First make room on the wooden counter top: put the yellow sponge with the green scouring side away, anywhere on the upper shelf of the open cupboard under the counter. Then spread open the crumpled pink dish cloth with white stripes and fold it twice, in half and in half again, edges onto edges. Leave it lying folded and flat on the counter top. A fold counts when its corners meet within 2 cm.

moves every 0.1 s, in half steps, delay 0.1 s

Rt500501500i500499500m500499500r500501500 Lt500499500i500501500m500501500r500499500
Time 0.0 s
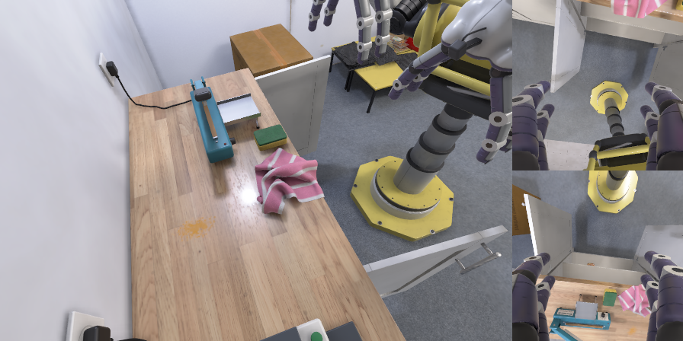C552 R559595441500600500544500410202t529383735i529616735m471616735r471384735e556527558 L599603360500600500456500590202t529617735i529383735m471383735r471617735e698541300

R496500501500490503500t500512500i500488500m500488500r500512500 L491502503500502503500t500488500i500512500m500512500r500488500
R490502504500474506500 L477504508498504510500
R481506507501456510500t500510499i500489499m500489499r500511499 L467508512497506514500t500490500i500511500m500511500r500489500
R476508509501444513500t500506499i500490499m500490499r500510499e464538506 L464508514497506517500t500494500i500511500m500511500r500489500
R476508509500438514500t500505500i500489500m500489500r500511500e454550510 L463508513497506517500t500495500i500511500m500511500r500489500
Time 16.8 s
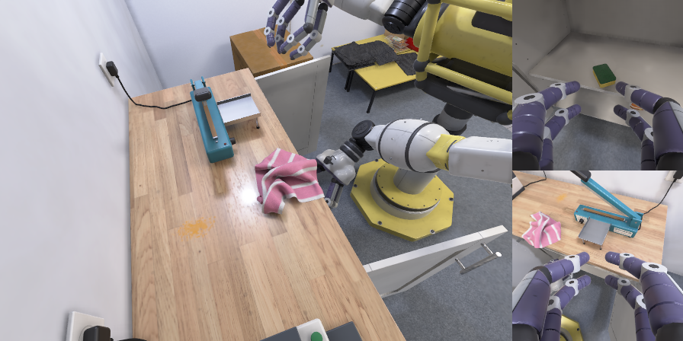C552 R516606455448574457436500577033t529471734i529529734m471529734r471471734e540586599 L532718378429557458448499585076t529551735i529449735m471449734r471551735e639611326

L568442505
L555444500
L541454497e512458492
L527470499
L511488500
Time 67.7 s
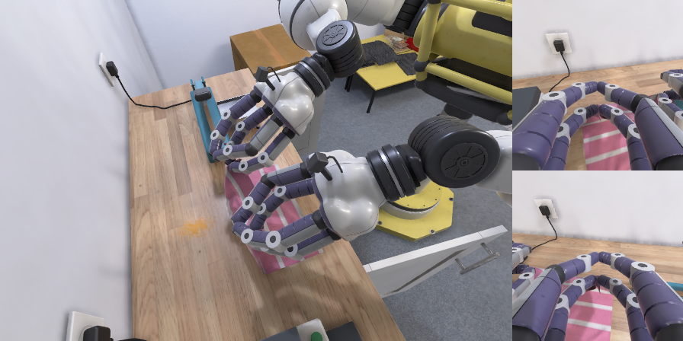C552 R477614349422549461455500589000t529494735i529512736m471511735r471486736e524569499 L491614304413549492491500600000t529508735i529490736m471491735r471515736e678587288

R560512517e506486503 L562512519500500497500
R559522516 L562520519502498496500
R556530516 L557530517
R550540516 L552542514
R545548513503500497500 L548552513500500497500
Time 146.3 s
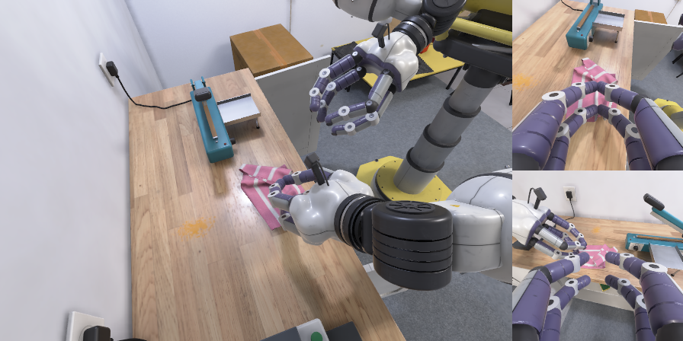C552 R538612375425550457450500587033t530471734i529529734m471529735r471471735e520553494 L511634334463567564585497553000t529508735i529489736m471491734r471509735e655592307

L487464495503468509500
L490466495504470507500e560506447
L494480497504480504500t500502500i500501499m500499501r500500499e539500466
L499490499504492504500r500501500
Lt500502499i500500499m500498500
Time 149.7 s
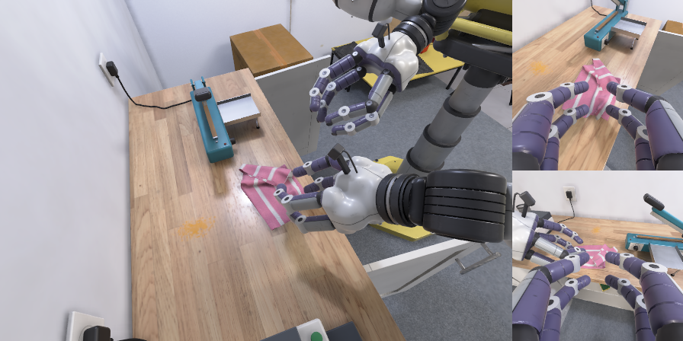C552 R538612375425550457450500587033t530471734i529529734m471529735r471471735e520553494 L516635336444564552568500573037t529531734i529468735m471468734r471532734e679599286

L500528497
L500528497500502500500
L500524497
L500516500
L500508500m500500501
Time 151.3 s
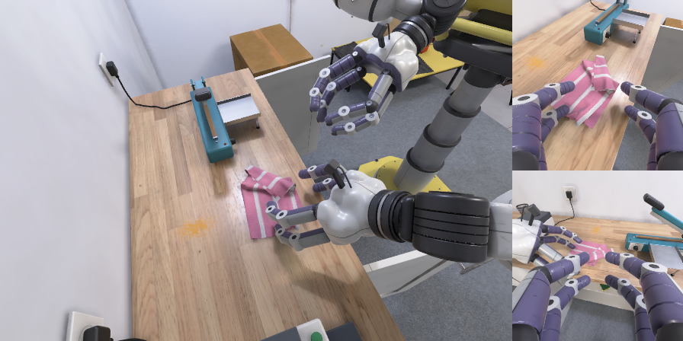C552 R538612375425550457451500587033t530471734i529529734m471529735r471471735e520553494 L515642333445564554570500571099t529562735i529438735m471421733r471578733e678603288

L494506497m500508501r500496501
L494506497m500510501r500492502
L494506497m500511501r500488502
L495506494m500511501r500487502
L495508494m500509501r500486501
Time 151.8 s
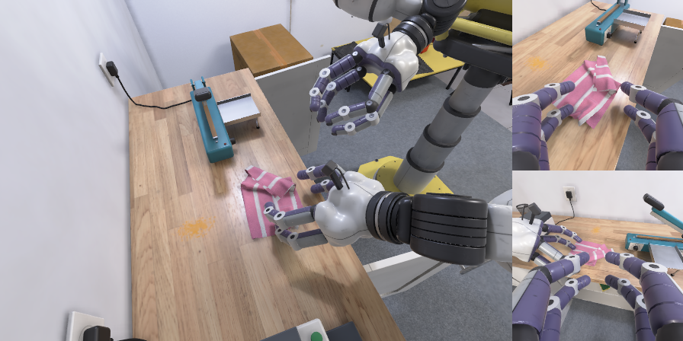C552 R538612375425550457451500587033t530471734i529529734m471529735r471471735e520553494 L514642333445564554570500571099t529562735i529438735m471432734r471574734e677603288

L495508494m500507501r500487500
L495508494r500487500
L495508494m500504500r500490500
L495508494r500492500
L493508496m500501500
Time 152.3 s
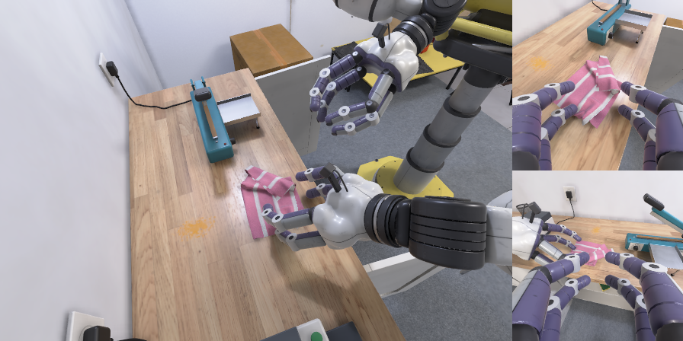C552 R538612375425550457451500587033t530471734i529529734m471529735r471471735e520553494 L512641331445564554570500571099t529562735i529438735m471440735r471562735e676602289

L493508496
L493508496m500498500
L495508494m500497500r500496500
L495508494m500496500r500497500
L495508494m500496500
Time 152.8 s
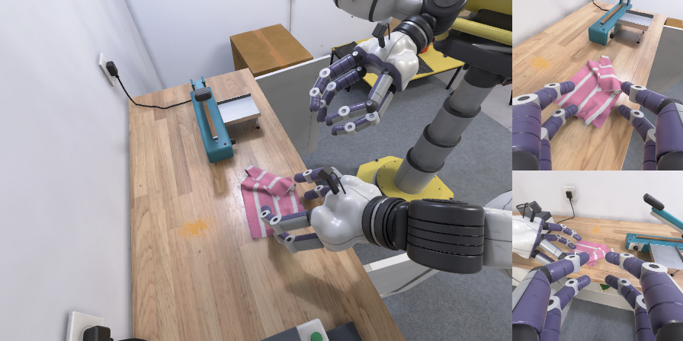C552 R538612375425550457451500587033t530471734i529529734m471529735r471471735e520553494 L511641330445564554570500571099t529562735i529438735m471441734r471560735e674602290

Lm500496500r500498499
hold
Lm500497501
Lr500499500
L499500499t500490500i500510500m500509500r500490500
L500484500t500488500i500512500m500512500r500488501
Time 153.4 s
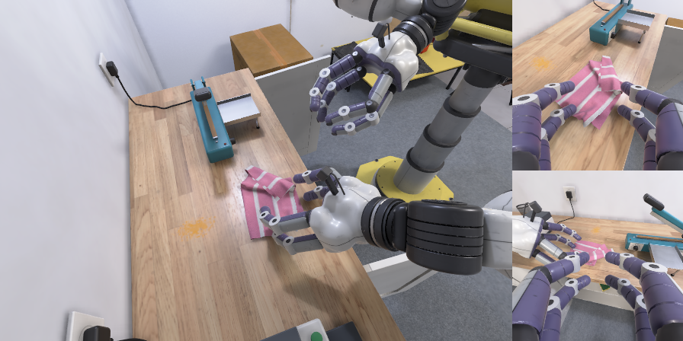C552 R538612375425550457450500587033t530471734i529529734m471529735r471471735e520553494 L511641330445564554570500571099t529562735i529438735m471437735r471561734e674602290

L500466500500496503500t500488500i500512500m500512500r500488501
L507452502503486509500t500488500i500512500m500512500r500488500
L514458500505478514500t500487500i500512500m500512500r500488500
L520474498508470517500t500487500i500512500m500512500r500487500
L521486499511466520500t500488500i500512500m500512500r500488500
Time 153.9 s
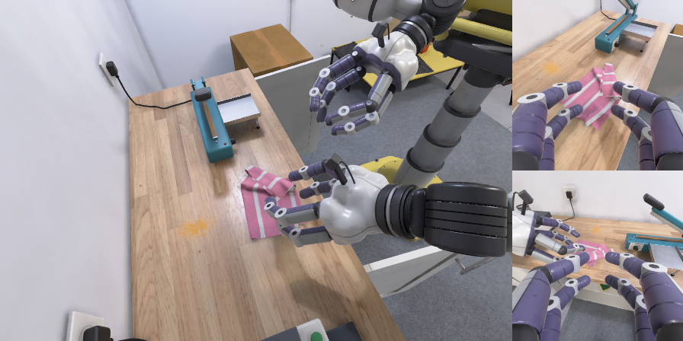C552 R538612375425550457450500587033t530471734i529529734m471529735r471471735e520553494 L512633330437561548563503578061t529542735i529456735m471455735r471542735e681601285

L521492502511466523500t500494500i500505500m500511500r500495500
L521496505511468523500t500496500i500505500m500506500r500496500
L518498505511474520500t500498499i500502499m500502499r500498499
L514502506509478519500t500495498i500508498m500505498r500492498
L511504506508478517500t500499500i500503500m500501500r500499500
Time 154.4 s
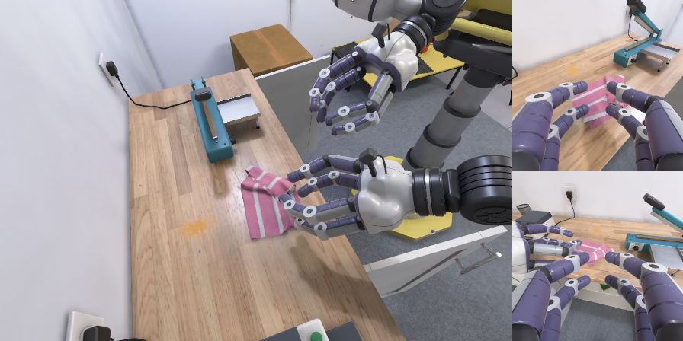C552 R538612375425550457450500587033t530471734i529529734m471529735r471471735e520553494 L515630329415544529535505594038t529531735i529467735m471468735r471531735e700604275

L510508507508478514500t500501501e522590515
L507508507508478514500m500499501e515616530
L504512504507476516500e510628543
L500514503507472519500e507634557
L500516500505474517500e504622560
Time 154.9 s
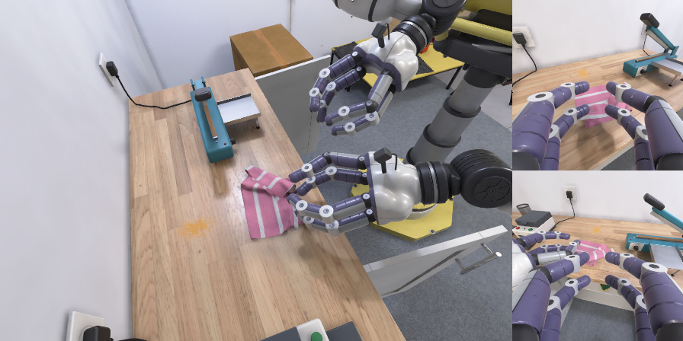C552 R538612375425550457450500587033t530471734i529529734m471529735r471471735e520553494 L517631330406532514515502599035t529530735i529470734m471470734r471530734e705626279

L500510500502484511500
hold
hold
hold
L500502500
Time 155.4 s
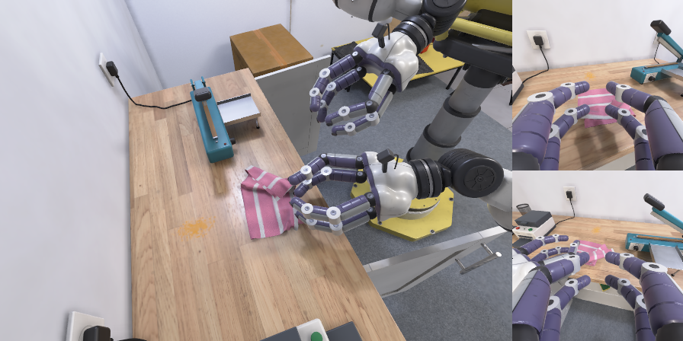C552 R538612375425550457450500587033t530471734i529529734m471529735r471471735e520553494 L517633329403524503503500600035t529530735i529470734m471470735r471530734e706642287

hold
L500504500
L500516500
L501528501
L501532501
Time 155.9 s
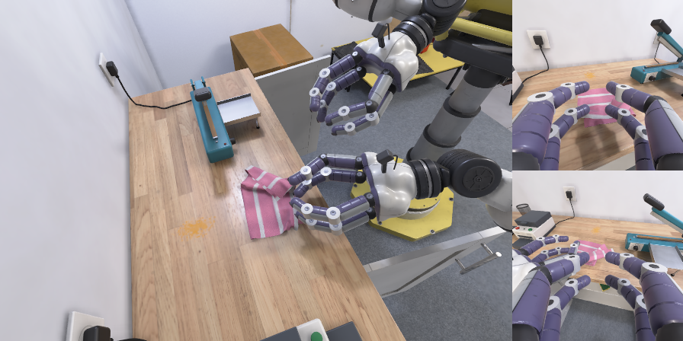C552 R538612375425550457450500587033t530471734i529529734m471529735r471471735e520553494 L517634329403524503503500600035t529530735i529470734m471470735r471530734e706643287

L503530503
L503528503
L501524501
hold
hold
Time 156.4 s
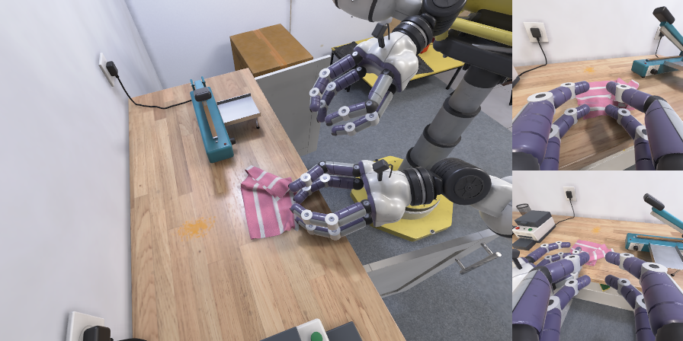C552 R538612375425550457450500587033t530471734i529529734m471529735r471471735e520553494 L518641330403524503503500600035t529530735i529470734m471470734r471530734e708648289

L500506500
hold
Lt500495500i500505500m500505500r500495500
L500504497
Lt500494500i500505500m500505500r500495500
L499506496t500495500i500505500m500505500r500495500
L500506494t500495500i500505500m500505500r500495500
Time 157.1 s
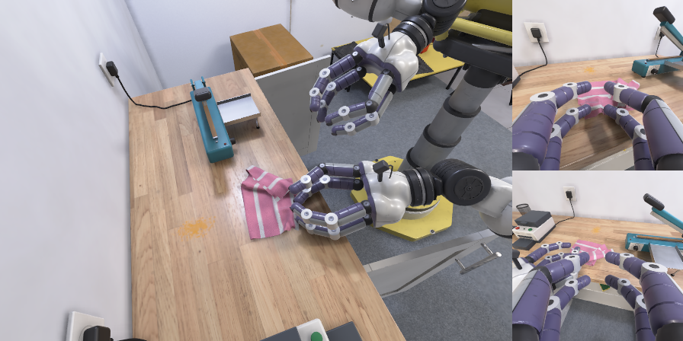C552 R538612375425550457450500587033t530471734i529529734m471529735r471471735e520553494 L518641329403524503503500600025t529525735i529474734m471473735r471526735e708648289

L500506494t500495500i500505500m500505500r500495500
L500506494t500495500i500505500m500506500r500494500
Lt500495500i500505500m500506500r500494500
L500506494t500495500i500505500m500506500r500494500
Lt500495500i500505500m500506500r500494500
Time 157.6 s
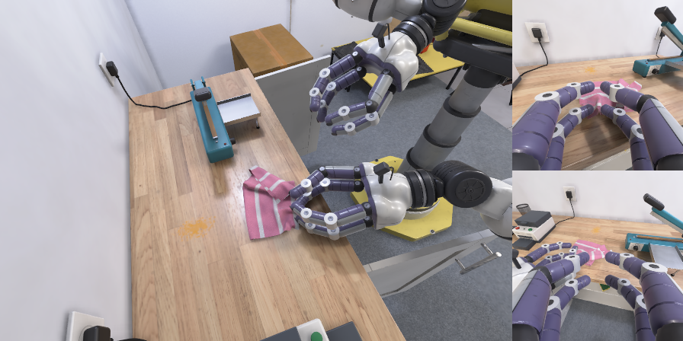C552 R538612375425550457450500587033t530471734i529529734m471529735r471471735e520553494 L518641328403524503503500600009t529516735i529482735m471480735r471519735e708647289

L499506496t500495500i500505500m500507500r500494500
L499506496t500495500i500505500m500507499r500494499
Lt500495500i500505500m500507499r500493499
Lt500494499i500506499m500507499r500493499
Lt500495499i500507499m500502499r500498499
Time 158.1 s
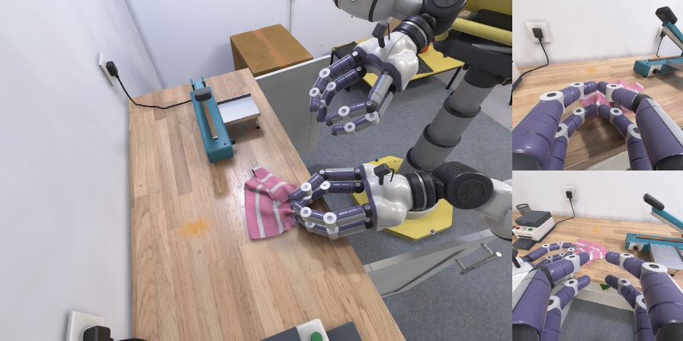C552 R538612375425550457450500587033t530471734i529529734m471529735r471471735e520553494 L518641327403524503503500600000t529510735i529487735m471487736r471513735e708647288

Lt500496498i500505498m500505498r500495498
L499506499t500488495i500517493m500517493r500483493
Lt500479489i500530484m500531485r500469485
Lt500471484i500541476m500542476r500458476
L499500499t500470483i500542475m500544475r500457475
L497482497t500471484i500542476
L494460497500500497500
L493444498500500494500
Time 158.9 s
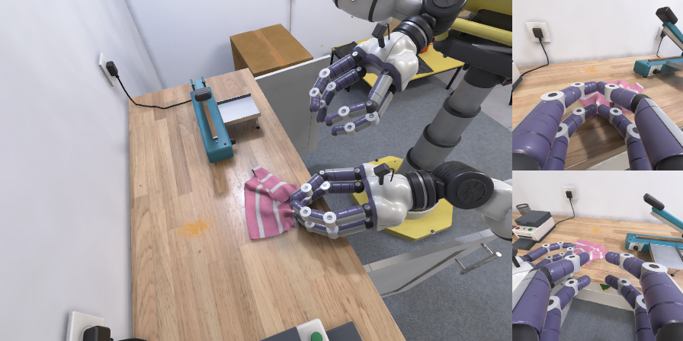C552 R538612375425550457450500587033t530471734i529529734m471529735r471471735e520553494 L517640327403524503503500600000t529507735i529489735m471487735r471512735e708646288

L492440500
L492440500500500494500e477446481
L493436498e477442481
L493426496499500496500e475440482
L493422498500500494500
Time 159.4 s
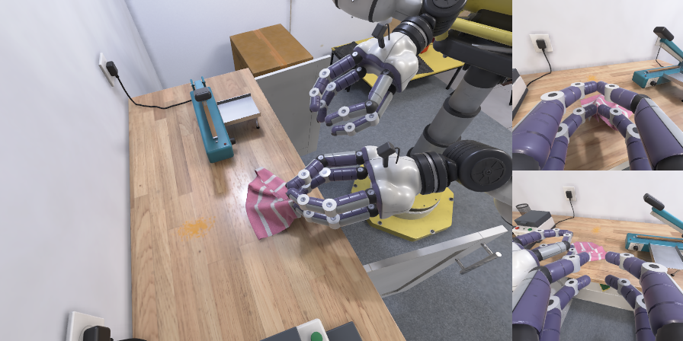C552 R538612375425550457451500587033t530471734i529529734m471529735r471471735e520553494 L515625327404527502503500600000t529507735i529489735m471487735r471512735e702634284

L492412497500500494500
L493404498500498494500
L493402498500498494500
L493402498500498494500
L492400497500498494500
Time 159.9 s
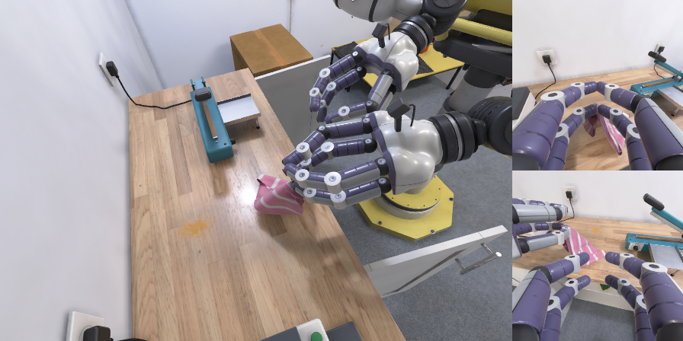C552 R538612375425550457451500587033t530471734i529529734m471529735r471471735e520553494 L514602326405532502501500600000t529507735i529489735m471487735r471512735e694617281

L494400500500498494500
L494400500499498496500
L493402498499498496500
L493402498500498494500
L494400497500496494500
